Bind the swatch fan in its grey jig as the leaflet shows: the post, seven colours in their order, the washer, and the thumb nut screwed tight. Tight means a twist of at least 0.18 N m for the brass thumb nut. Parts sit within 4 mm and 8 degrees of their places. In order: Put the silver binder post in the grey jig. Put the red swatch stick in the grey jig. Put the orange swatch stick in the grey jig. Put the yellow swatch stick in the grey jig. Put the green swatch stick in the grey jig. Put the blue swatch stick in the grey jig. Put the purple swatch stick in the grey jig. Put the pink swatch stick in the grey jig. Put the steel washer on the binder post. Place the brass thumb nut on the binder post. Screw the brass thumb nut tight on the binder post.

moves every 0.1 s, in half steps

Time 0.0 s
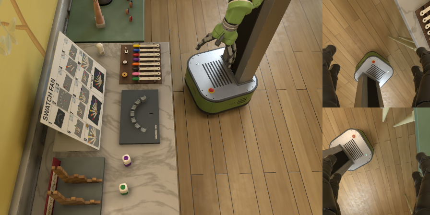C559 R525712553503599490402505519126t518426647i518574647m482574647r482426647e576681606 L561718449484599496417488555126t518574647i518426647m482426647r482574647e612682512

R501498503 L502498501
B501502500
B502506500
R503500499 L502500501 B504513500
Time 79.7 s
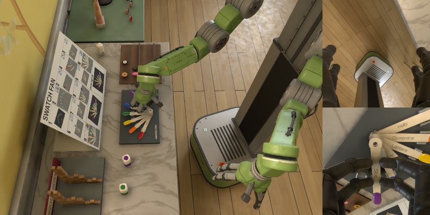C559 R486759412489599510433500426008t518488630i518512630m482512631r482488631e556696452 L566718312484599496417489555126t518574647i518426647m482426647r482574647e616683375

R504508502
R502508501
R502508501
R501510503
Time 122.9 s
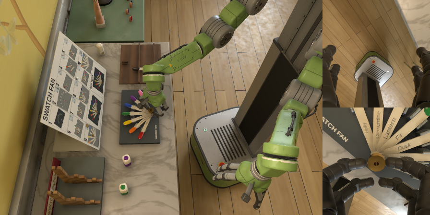C559 R498762408500600500424499565026t518479630i518521631m482510631r482489630e560692455 L566718312484599496417489555126t518574647i518426647m482426647r482574647e615683374

Rm500495500r500505500
Rm500495500r500505500
Rt500504500i500497499m500498499r500502499
Rt500508498i500492497m500494496r500506496
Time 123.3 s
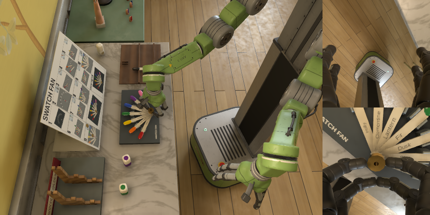C559 R498762408500600500424499565024t518480630i518520630m482506631r482493631e560692455 L566718312484599496417489555126t518574647i518426647m482426647r482574647e615683374

Rt500510497i500488495m500490493r500509493
Rr500510494
Rt500508497i500488495m500490494
Rr500510495
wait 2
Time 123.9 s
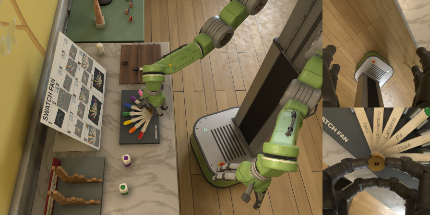C559 R498762408500600500424500565020t518483630i518519630m482506630r482494630e560692455 L566718312484599496417489555126t518574647i518426647m482426647r482574647e615683374

R502500501500508500500
R503500499500520500500
R506500496500540500500
R508500493500562500500
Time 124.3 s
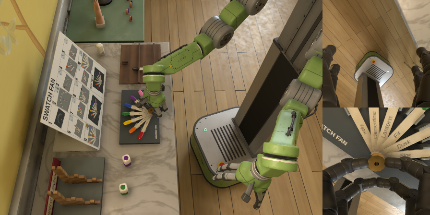C559 R498762408500600500431500572020t518483630i518519630m482506630r482494630e560692454 L566718312484599496417489555126t518574647i518426647m482426647r482574647e615683374

R507500490500586500500
R506500487500600500500
R503500484500608500500
R501500483500610500500
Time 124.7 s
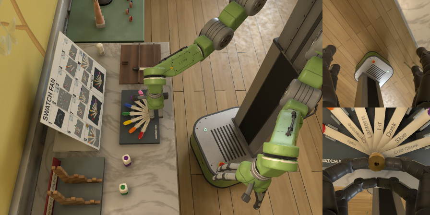C559 R499762405500600500488500599020t518483630i518519630m482506630r482494630e559693453 L566718312484599496417489555126t518574647i518426647m482426647r482574647e615683374

R496500485500612500500
R493500486500610500500
R490498489499610502500
R489498490499610502500
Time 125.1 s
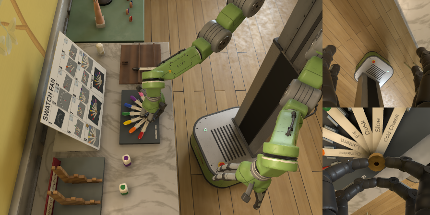C559 R498762401500600500571500570020t518483631i518519630m482506630r482494630e557694450 L566718312484599496417489555126t518574647i518426647m482426647r482574647e615683374

R487500494500610500500
R484500497500610500500
R484500501500610500500
R485500504499610502500
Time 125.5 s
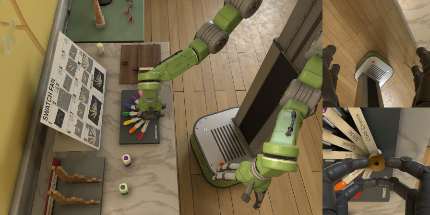C559 R494762400500600501600500497020t518483630i518519630m482506630r482494630e554693448 L566718312484599496417489555126t518574647i518426647m482426647r482574647e616683374

R485500508499610502500
R486498511500610500500
R489500515500610500500
R491500515499610502500
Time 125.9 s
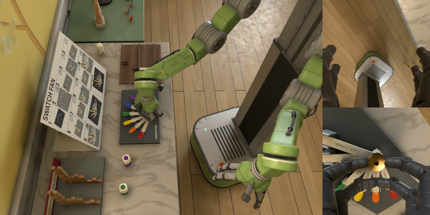C559 R491762402500600501567500426020t518483630i518519630m482506630r482494630e552693449 L566718312484599496417489555126t518574647i518426647m482426647r482574647e616683374

R494500517499612502500
R498500519500612500500
R502500519500610500500
R505500518500608500500
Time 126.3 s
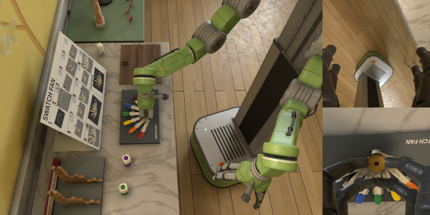C559 R490762405500600500492500400020t518483630i518519630m482506630r482494630e553695451 L566718312484599496417489555126t518574647i518426647m482426647r482574647e616683374

R508500517500610500500
R510500516500610500500
R513500515499610502500
R515500511499602502500
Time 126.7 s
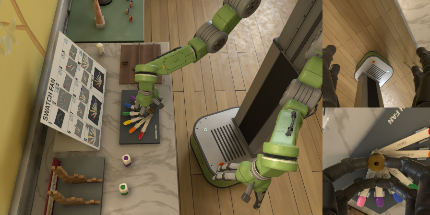C559 R492762408500600500422500437020t518483630i518519630m482506630r482494630e555698453 L566718312484599496417489555126t518574647i518426647m482426647r482574647e616683374

R510500507500566500500
hold
hold
hold
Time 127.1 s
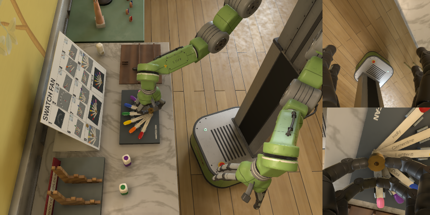C559 R493762409500600500408500462020t518483630i518519630m482506630r482494630e556698454 L566718312484599496417489555126t518574647i518426647m482426647r482574647e615683374

R500500500500492500500t500504498i500494498m500495497r500505497
R498500499500478500500t500501500i500499500m500499500r500501500
R494498495500442500500t500499500i500501500m500501500r500499500
R488500492500408500500t500498500i500501500m500502500r500498500
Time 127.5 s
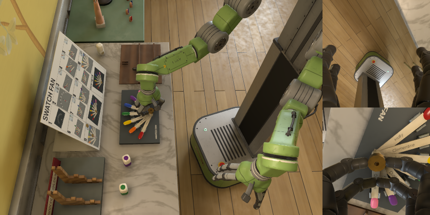C559 R493762409500600500413500451021t518483631i518520631m482506631r482494630e555698453 L566718312484599496417489555126t518574647i518426647m482426647r482574647e615683374

R490500489500390500500t500497500i500502500m500502500r500498500
R492498485499386502500t500497500i500503500m500503500r500497500
R494498484499386502500t500492501i500508500m500512500r500487500
R499498484500386500500t500493500m500516500r500485500
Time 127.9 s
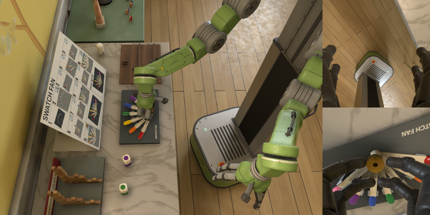C559 R490762405500600500485500401030t518478631i518524631m482511631r482489630e553695451 L565718312484599496417489555126t518574647i518426647m482426647r482574647e616683374

R503498484500386500500t500496500i500504500r500487500
R507498485500386500500t500501499i500499500
R510498487500384500500i500497500
R514498489500386500500t500502500i500497500
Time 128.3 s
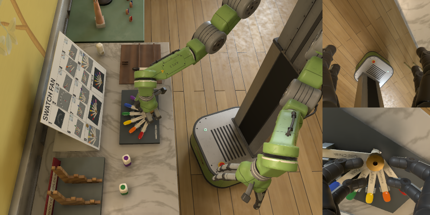C559 R491762402500600500563500423036t518475630i518526631m482524631r482476630e552694449 L566718312484599496417489555126t518574647i518426647m482426647r482574647e616683374

R517500492500386500500
R518498495500386500500
R519498498500386500500i500499500
R519500502498386499500
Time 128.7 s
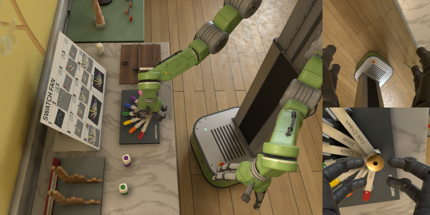C559 R495762400500600500600500496033t518476631i518525631m482524631r482476630e555694449 L566718312484599496417489555126t518574647i518426647m482426647r482574647e616683374

R517498506498386499500
R517498510500386500500
R516500514500386500500
R513500515500384500500
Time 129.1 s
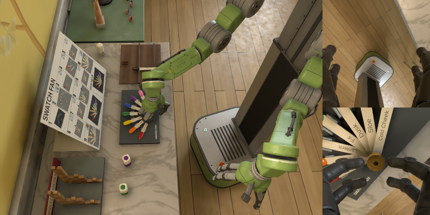C559 R498762401500600500570500571033t518476631i518524631m482524631r482476630e558694451 L566718312484599496417489555126t518574647i518426647m482426647r482574647e615683374

R509498518500384500500
R507498519500386500500
R504500520500386500500
R500500520500386500500
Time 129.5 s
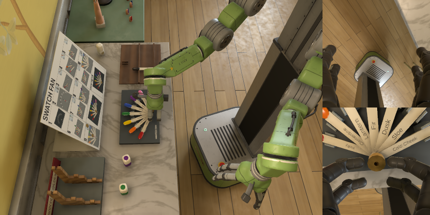C559 R499762405500600500493500600033t518476631i518524631m482524631r482476630e560694453 L566718312484599496417489555126t518574647i518426647m482426647r482574647e615683374

R495498520500386500500
R492498518500386500500
R489498515500386500500
R488500512500394500500
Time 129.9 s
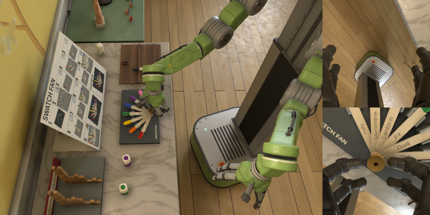C559 R498762408500600500421500562033t518476631i518524631m482524631r482476630e559693455 L566718312484599496417489555126t518574647i518426647m482426647r482574647e615683374

R492500507500432500500
R498498504500474500500
hold
hold
Rt500503500i500497500m500497500r500503500
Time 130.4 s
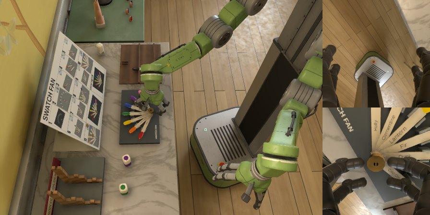C559 R496762409500600500406500535033t518476631i518524631m482524631r482476630e558692455 L566718312484599496417489555126t518574647i518426647m482426647r482574647e615683374

Rt500505500i500495500m500495500r500505500
Ri500495500m500495500
Rt500504500i500495500m500495500r500505500
Ri500495500m500495500r500505500
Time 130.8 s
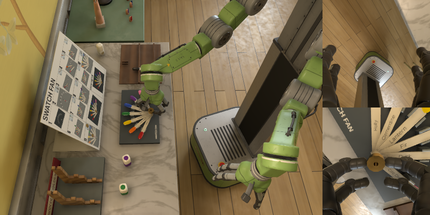C559 R496762409500600500406500535023t518480631i518520631m482519631r482481630e558692455 L566718312484599496417489555126t518574647i518426647m482426647r482574647e615683374

Rt500498500i500500499m500495500r500505500
Ri500500499m500495500r500505500
Rm500495500r500505500
Rm500495500r500505500
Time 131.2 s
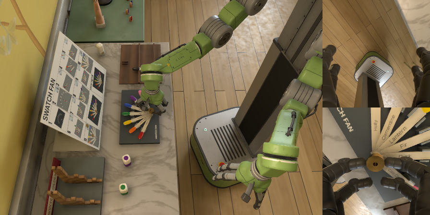C559 R496762409500600500406500535025t518479631i518519631m482514631r482486630e558692455 L566718312484599496417489555126t518574647i518426647m482426647r482574647e615683374

Rm500495500r500505500
Rm500495500r500505500
Rm500495500r500505500
Rm500495500r500505500
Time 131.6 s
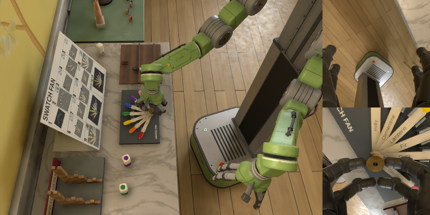C559 R496762409500600500406500535025t518478631i518519630m482508631r482492631e558692455 L566718312484599496417489555126t518574647i518426647m482426647r482574647e615683374

Rt500505499i500496499m500497498r500502498
Rt500508497i500492496m500494495r500505495
Rt500510496i500489495m500491493r500508493
Rr500508495
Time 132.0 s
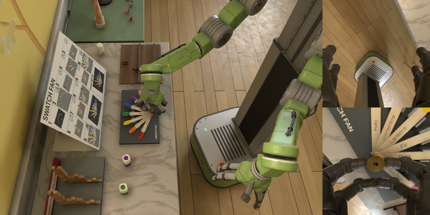C559 R496762409500600500406500535020t518482630i518518630m482506629r482494629e558692455 L566718312484599496417489555126t518574647i518426647m482426647r482574647e615683374

Rt500508497i500488495m500491495r500509496
hold
hold
hold
R502498501500508500500
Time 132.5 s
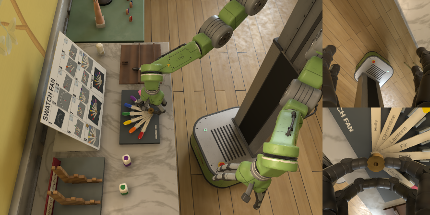C559 R496762409500600500407500536020t518482631i518518630m482506629r482495629e558692455 L566718312484599496417489555126t518574647i518426647m482426647r482574647e615683374

R504498500500518500500
R508498497500540500500
R511500496500562500500
R512500492499584502500
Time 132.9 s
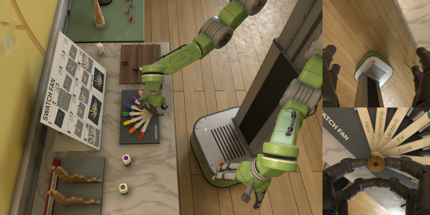C559 R498762408500600500425500566020t518482631i518518630m482506629r482495629e559693454 L566718312484599496417489555126t518574647i518426647m482426647r482574647e615683374

R511498490499600502500
R510498487500608500500
R507500485500610500500
R503500484500610500500
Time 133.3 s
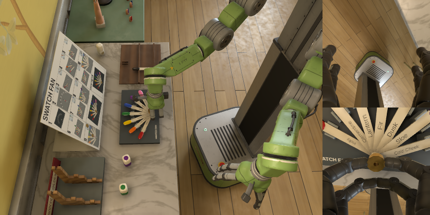C559 R499762405500600500484500599020t518482631i518518630m482506629r482495629e560694453 L566718312484599496417489555126t518574647i518426647m482426647r482574647e615683374

R500500485500610500500
R496498485500610500500
R493498486500610500500
R490500489500610500500
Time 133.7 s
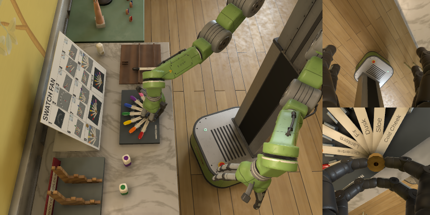C559 R498762401500600500568500574020t518482631i518518630m482506629r482495629e558694451 L566718312484599496417489555126t518574647i518426647m482426647r482574647e615683374

R488500492499610502500
R487498494499610502500
R486498498500610500500
R484500501500610500500
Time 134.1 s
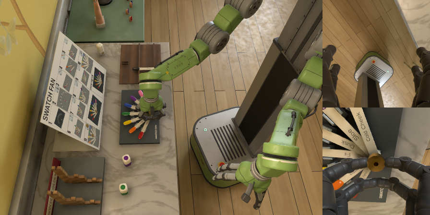C559 R495762400500600500600500503020t518482631i518518630m482506629r482495629e555694449 L566718312484599496417489555126t518574647i518426647m482426647r482574647e616683374

R485500504500610500500
R486498507500610500500
R487498509500610500500
R490498513499610502500
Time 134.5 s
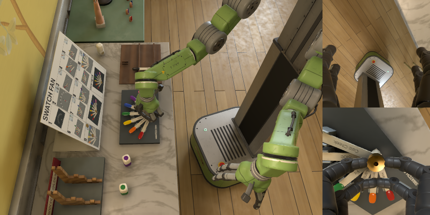C559 R492762401500600500571500430020t518482631i518518630m482506629r482495629e552694448 L566718312484599496417489555126t518574647i518426647m482426647r482574647e616683375

R491498515499610502500
R494500517500610500500
R496500518500610500500
R500500518500610500500
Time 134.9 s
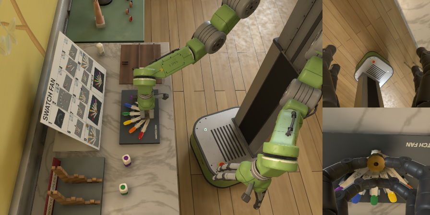C559 R490762405500600500499500400020t518482631i518518630m482506629r482495629e552695450 L566718312484599496417489555126t518574647i518426647m482426647r482574647e616683375

R505498518500610500500
R508498517500608500500
R510500516499602502500
R508500511499566502500
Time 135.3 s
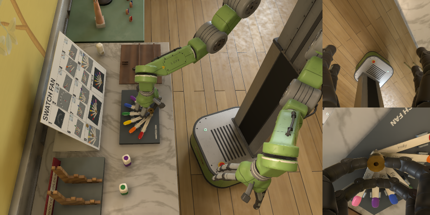C559 R492762408500600500431500428020t518482631i518518630m482506629r482495629e554697452 L566718312484599496417489555126t518574647i518426647m482426647r482574647e616683374

R505500504500524500500
hold
hold
hold
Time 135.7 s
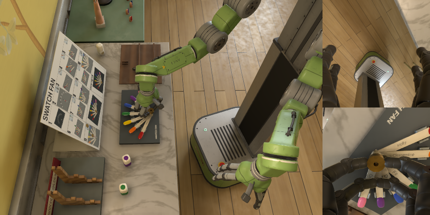C559 R492762408500600500428500431020t518482631i518518630m482506629r482495629e555697453 L566718312484599496417489555126t518574647i518426647m482426647r482574647e615683374

R500498500500492500500t500506497i500491496m500493496r500507496
R498498499500478500500t500502499i500497499m500497499r500502499
R496498494500444500500t500499500i500501500m500501500r500499500
R494498489500412500500t500499500r500499500
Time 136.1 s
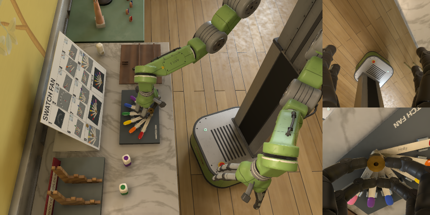C559 R491762407500600500443500418022t518482631i518519631m482506630r482494630e554697452 L566718312484599496417489555126t518574647i518426647m482426647r482574647e615683374

R495500487500396500500t500498500i500501500m500502500r500499500
R496500485499390502500t500498500i500502500m500502500r500498500
R500498485500390500500t500494501i500506500m500507500r500493500
R505496485500392500500t500490500i500509499m500515500r500484500
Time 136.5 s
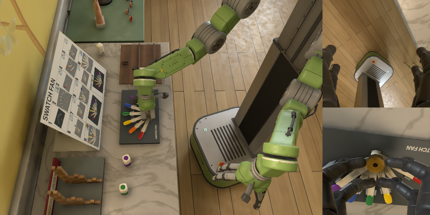C559 R490762403500600501528500404030t518477631i518523631m482511630r482489630e552695450 L566718312484599496417489555126t518574647i518426647m482426647r482574647e616683374

R509498486500390500500t500494501i500506500r500485501
R512500488498390499500t500499500i500502500m500511501
R513498491498390499500t500504499i500498500
R516498494500392500500i500497500
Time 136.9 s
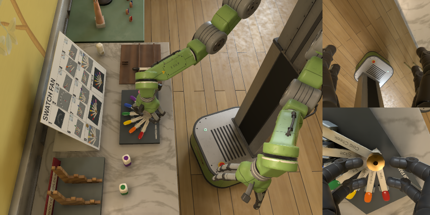C559 R493762400500600500589500454036t518475631i518526631m482524631r482477631e553694448 L566718312484599496417489555126t518574647i518426647m482426647r482574647e616683374

R519500498500392500500m500501500
R519498498500392500500
R519498502500390500500
R517498506500390500500
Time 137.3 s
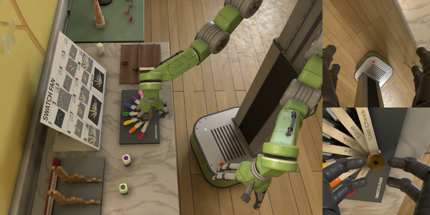C559 R496762400500600500595500531033t518476630i518525631m482524631r482476631e555694449 L566718312484599496417489555126t518574647i518426647m482426647r482574647e616683374

R517500510500390500500
R514500513498392499500
R512498517498392499500
R509498518500392500500
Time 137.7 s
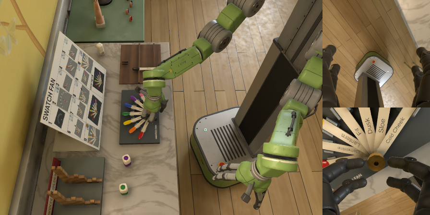C559 R499762403500600500544500590033t518476630i518524631m482524631r482476631e558695451 L566718312484599496417489555126t518574647i518426647m482426647r482574647e615683374

R507500519500390500500
R502500519500390500500
R498498519500390500500
R496498518500392500500
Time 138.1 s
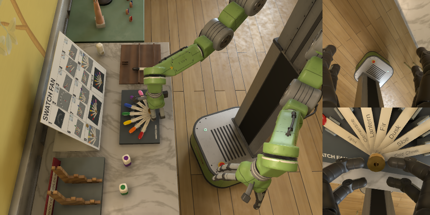C559 R499762406500600500466500594033t518476630i518524631m482524631r482476631e560694454 L566718312484599496417489555126t518574647i518426647m482426647r482574647e615683374

R494498517500392500500
R493500515500398500500
R494500508500434500500
hold
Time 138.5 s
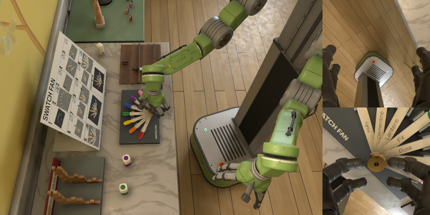C559 R498762408500600500420500560033t518476630i518524631m482524631r482476631e559693455 L566718312484599496417489555126t518574647i518426647m482426647r482574647e615683374

R501498503
hold
Rt500502500i500497500m500497500r500503500
Rt500504500i500495500m500495500r500505500
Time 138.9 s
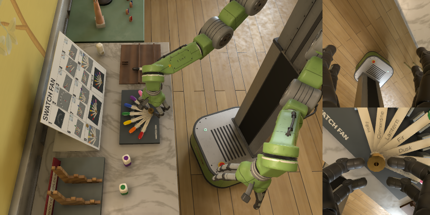C559 R498762408500600500419500559031t518477630i518523631m482523631r482477631e559693455 L566718312484599496417489555126t518574647i518426647m482426647r482574647e615683374

Rt500504500i500495500m500495500
Rt500504500i500495500m500495500r500505500
Ri500495500m500495500r500505500
Rt500503500i500499500m500495500r500505500
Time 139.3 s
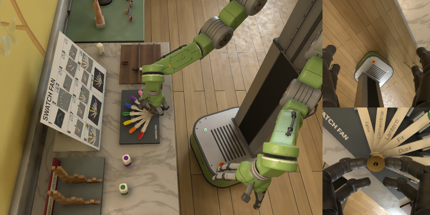C559 R498762408500600500419500559022t518481631i518519631m482517631r482483631e559693455 L566718312484599496417489555126t518574647i518426647m482426647r482574647e615683374

Rt500498500i500501500m500495500r500505500
Rt500497500m500495500r500505500
Rm500495500r500505500
Rm500495500r500505500
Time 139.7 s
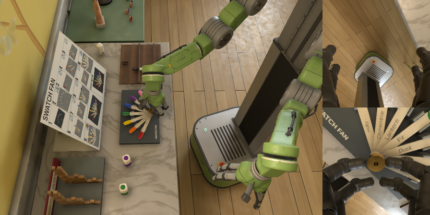C559 R498762408500600500419500559026t518478631i518520631m482511631r482489631e559693455 L566718312484599496417489555126t518574647i518426647m482426647r482574647e615683374

Rm500495500r500505500
Rm500495500r500505500
Rm500495500r500505500
Rt500506499i500496498m500497498r500502498
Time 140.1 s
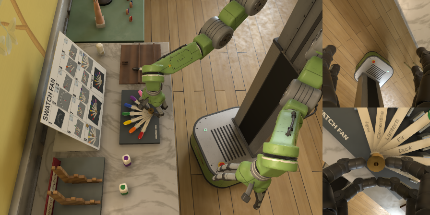C559 R498762408500600500419500559026t518478631i518520631m482507631r482494631e559693455 L566718312484599496417489555126t518574647i518426647m482426647r482574647e615683374

Rt500508497i500492496m500494495r500505495
Rt500510496i500488495m500491493r500509493
hold
Rt500508497i500488495m500491495r500510495
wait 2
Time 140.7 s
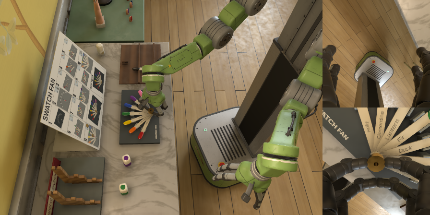C559 R498762408500600500419500559020t518482630i518518630m482506630r482494629e559693455 L566718312484599496417489555126t518574647i518426647m482426647r482574647e615683374

hold
R502498501500508500500
R503498499500518500500
R506498496500540500500
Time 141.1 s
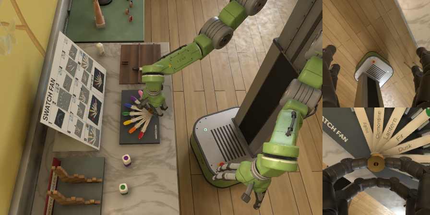C559 R498762408500600500425500566020t518482631i518518630m482506630r482495630e559693454 L566718312484599496417489555126t518574647i518426647m482426647r482574647e615683374

R507498494500562500500
R509500491500584500500
R509500486499600502500
R505498485499610502500
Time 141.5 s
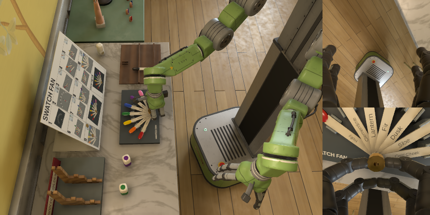C559 R499763405500600500480500598020t518483631i518518630m482506630r482495630e560694454 L566718312484599496417489555126t518574647i518426647m482426647r482574647e615683374

R502498486500610500500
R498500486500610500500
R496500485500610500500
R492498488500610500500
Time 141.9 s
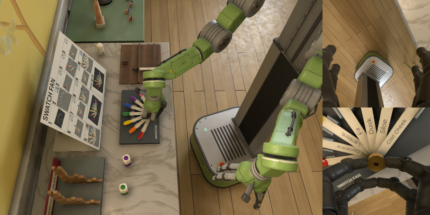C559 R498763402500600500557500582020t518483631i518518630m482506630r482495630e558695451 L566718312484599496417489555126t518574647i518426647m482426647r482574647e615683374

R489498490499610502500
R485498493499610502500
R485498495500610500500
R485498500500610500500
